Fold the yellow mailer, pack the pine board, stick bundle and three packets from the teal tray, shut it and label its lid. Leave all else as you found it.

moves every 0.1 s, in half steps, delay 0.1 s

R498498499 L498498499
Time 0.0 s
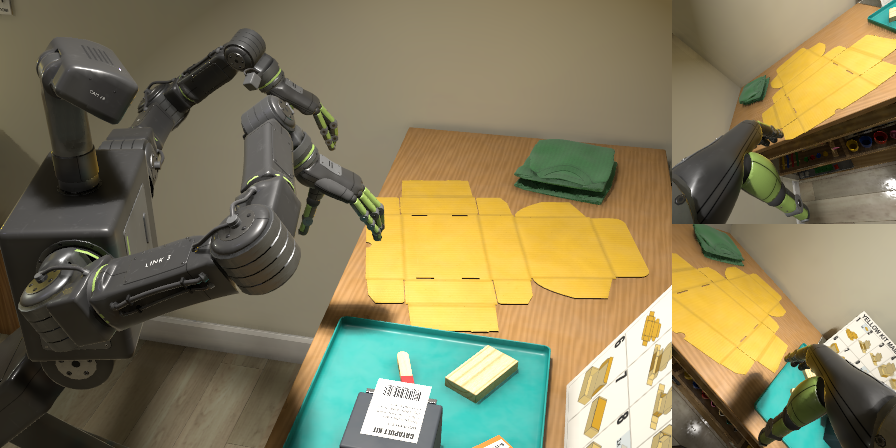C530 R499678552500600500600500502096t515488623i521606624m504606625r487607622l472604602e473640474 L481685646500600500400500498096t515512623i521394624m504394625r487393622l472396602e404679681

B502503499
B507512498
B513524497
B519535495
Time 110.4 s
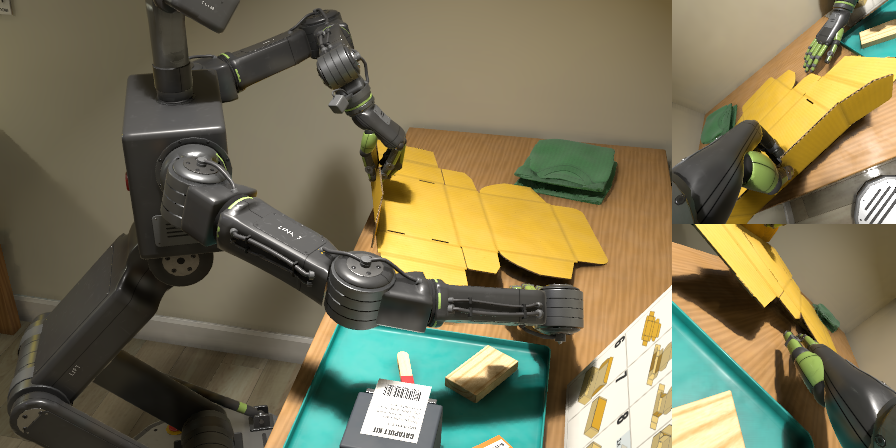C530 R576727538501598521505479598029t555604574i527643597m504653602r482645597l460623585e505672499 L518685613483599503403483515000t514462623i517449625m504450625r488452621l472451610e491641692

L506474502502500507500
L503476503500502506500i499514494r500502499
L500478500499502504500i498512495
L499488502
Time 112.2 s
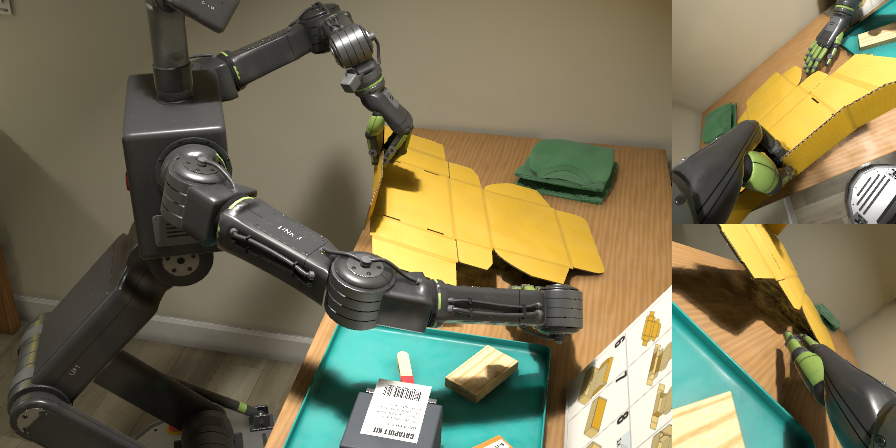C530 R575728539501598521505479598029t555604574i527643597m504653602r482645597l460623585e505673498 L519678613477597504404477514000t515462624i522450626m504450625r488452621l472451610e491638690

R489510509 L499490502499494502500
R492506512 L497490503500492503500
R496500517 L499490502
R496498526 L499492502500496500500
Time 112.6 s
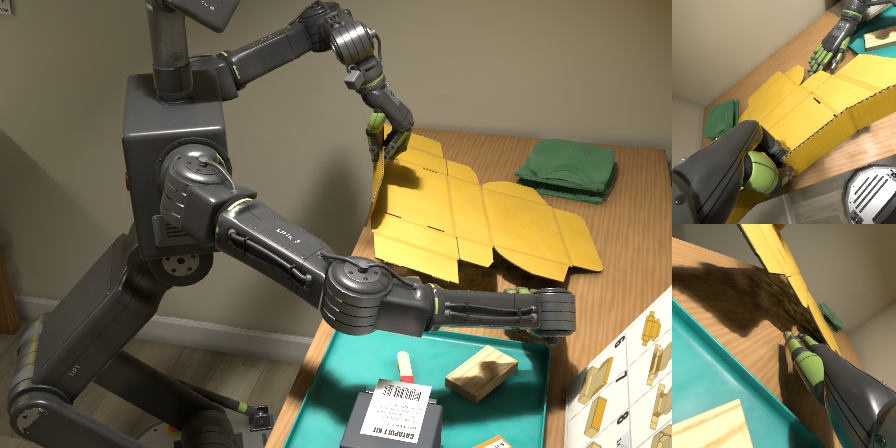C530 R574730541501598521505479598029t555604574i527643597m504653602r482645597l460623585e504674498 L519677613476597503404476510000t515462624i522450626m504450625r488451621l472451610e491637689

R497496534500500500500 L497496503500498500500
R497496540e508494509 L496498502
R496494547
R497494550 Lt500478491m500503498r501505497
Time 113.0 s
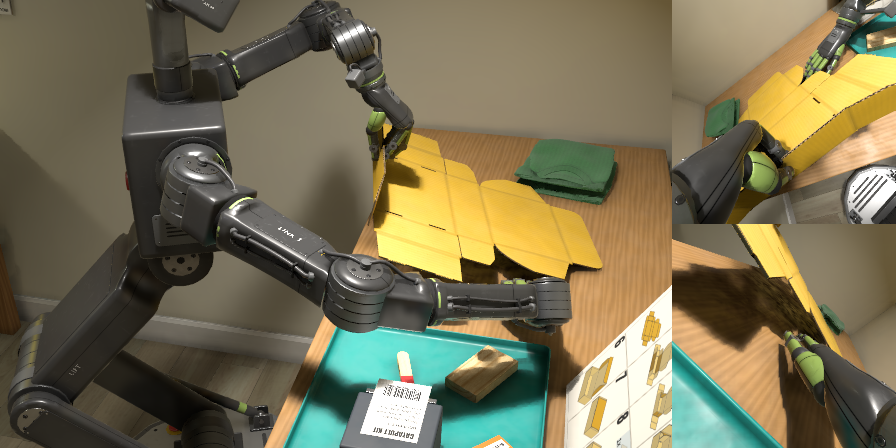C530 R574730550501598521505479598029t555604574i527643597m504653602r482645597l460623585e505673499 L519676613476597503403476510000t515462624i522450626m504450625r488451621l472451610e491637689

R497496550
R496498547
R496500544
R497498543l500499501
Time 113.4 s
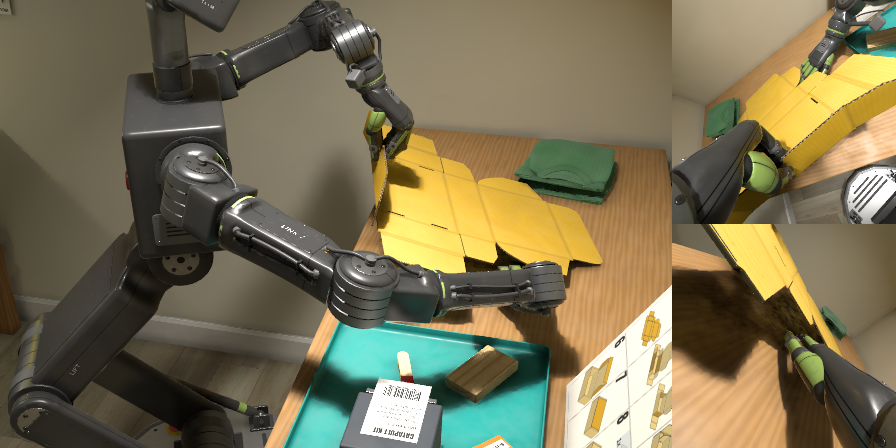C530 R574730560501598521505479598029t555604574i527643597m504653602r482645597l460623585e507674502 L519676613476597502403476509000t515462624i522450626m504450625r488452620l472451610e492637689

R499496541 Lr501503499
R500496540l501499501
R500496540l501499501
R498496536e513496519
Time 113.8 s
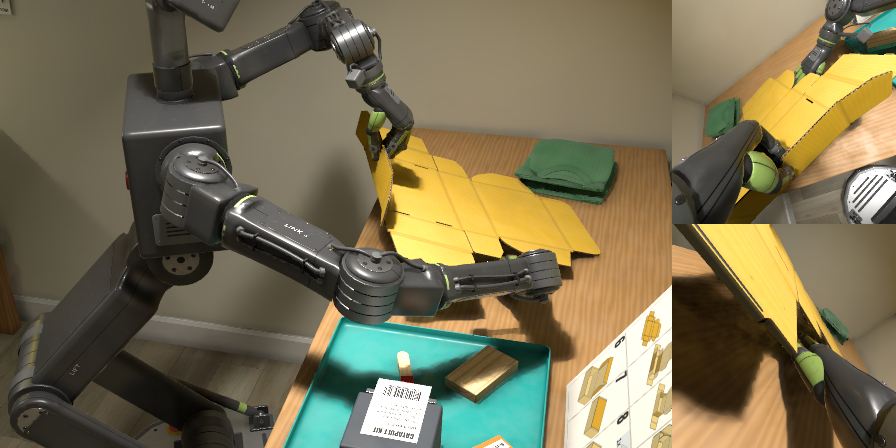C530 R574730569501598521505479598029t555604574i527643597m504653602r482645597l461621586e509674506 L519676613476597502403476509000t515463624i522449626m504451624r489454620l472451610e492637689

R499498531l500500501e511494518
R501496527 Li498514494m500501500
R500496524
R499494523l499502498
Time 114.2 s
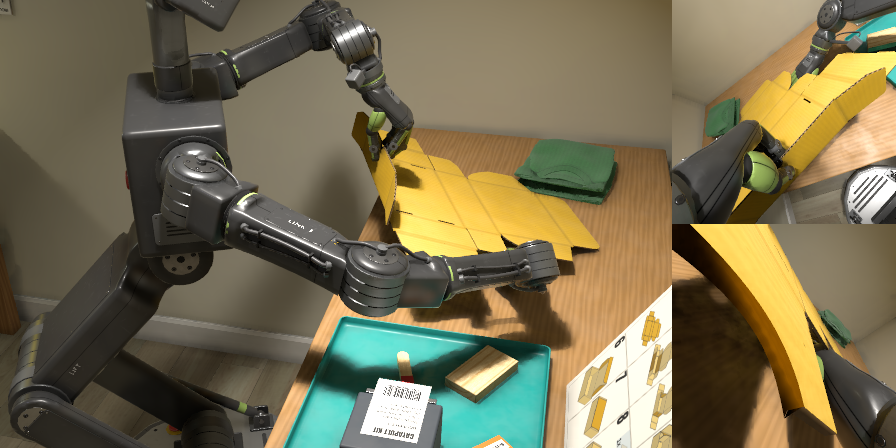C530 R575730575501598521505479598029t555604574i527643597m504653602r482645597l461621587e511674509 L519676613476597503403476509000t516462624i523448626m504450625r489454620l472451610e492637689

R497496521
R498496514
Rl500501499
R497496503
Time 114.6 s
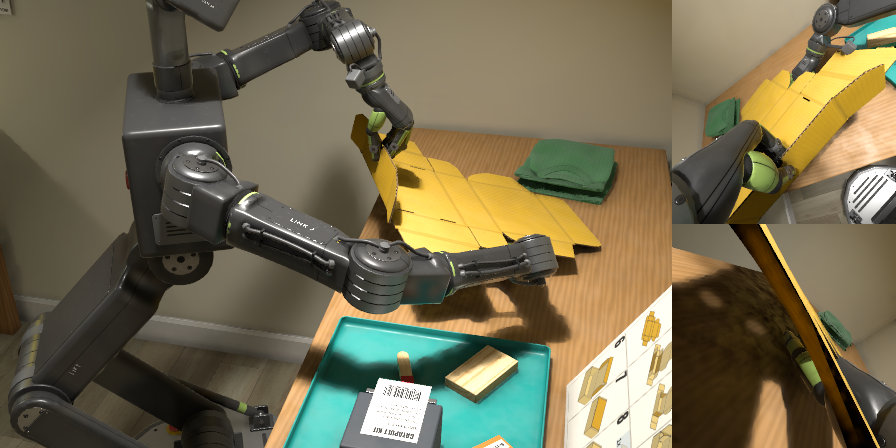C530 R575730578501598521505479598029t555604574i527643597m504653602r482645597l460624584e512674510 L519676613476597502403476509000t516462624i523448626m504450625r489454620l472451610e492637689

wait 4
L497498503
hold
Li497516493
hold
hold
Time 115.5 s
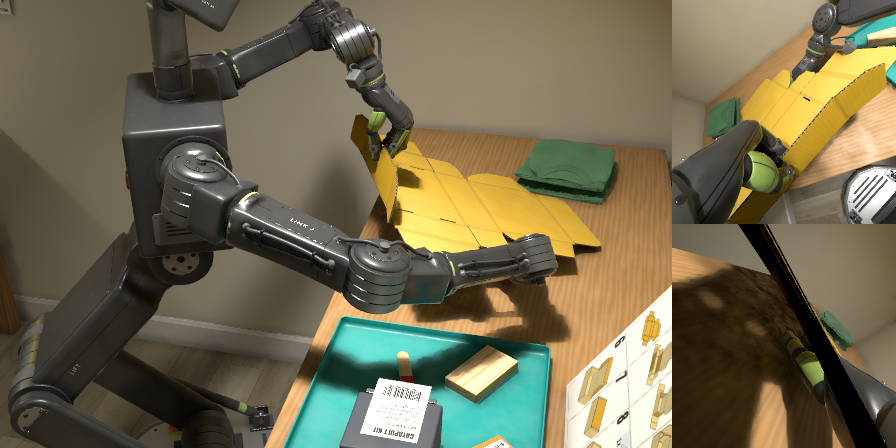C530 R575730578501598521505479598029t555604574i527643597m504653602r482645597l460624584e512674510 L519676613476597503403476509000t518463624i528450625m504451625r488453620l472451610e491637689

Rl500500499 Lt495477490i492512495m501505497r499499500
R500498503 L496500502i493510496r500503498
R506498508 L495506503500502497500
R508498512l500501499 L492514503500502494500t498478491i496513494r501505498
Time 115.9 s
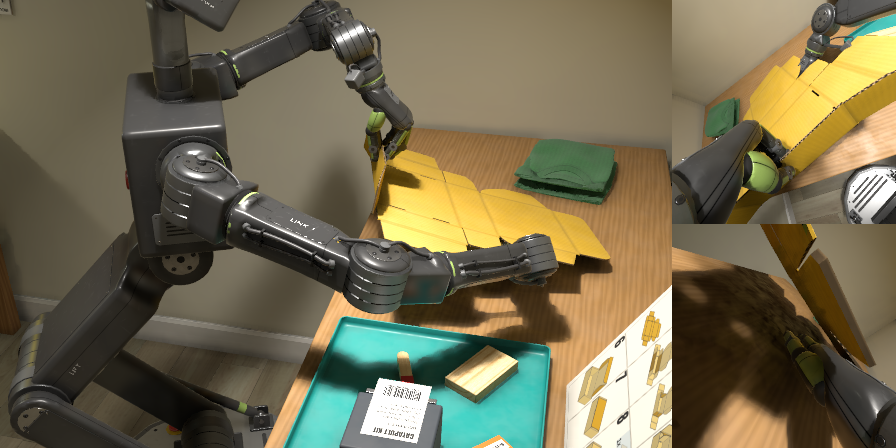C530 R576730578501598521505479598029t555604574i527643597m504653602r482645597l460622586e512674511 L519677613477597503403476510000t516462624i523449626m504450625r488452620l472451610e491637689

R507496514 L490516502498500493500
R505496510l500501499 L490518502498500493500i497515494r501503499
Rl499501498 L490520502501500493500
R499498502 L490524502499500492500t501478491i502516493
